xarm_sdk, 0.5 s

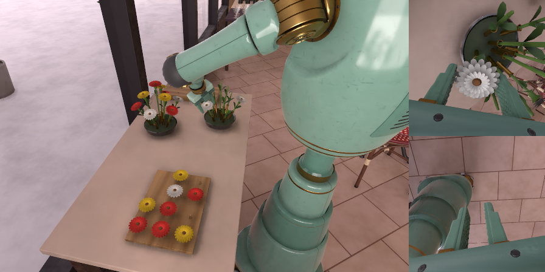R 273 -298 1004, 0 0 -100, 14 -99 0, 22. L 473 206 944, 16 -40 -90, 14 -90 42, 56. Base. Camera -379 646 1551, 69 -35 -63, -45 -89 0
right.set_servo_cartesian([273.1, -297.6, 1004.5, -179.9, -0.2, 7.8])
right.set_gripper_position(168)
left.set_servo_cartesian([473.4, 206.2, 944.4, 155.1, -5.2, 11.4])
left.set_gripper_position(432)
base.move(0.0, 0.0, 0.0)

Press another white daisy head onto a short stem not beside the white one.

right.set_servo_cartesian([274.0, -297.7, 1004.3, -179.9, -0.2, 7.8])
left.set_servo_cartesian([472.8, 205.8, 942.6, 155.1, -5.2, 11.4])
left.set_gripper_position(532)
base.move(0.0, 0.1, 0.0)
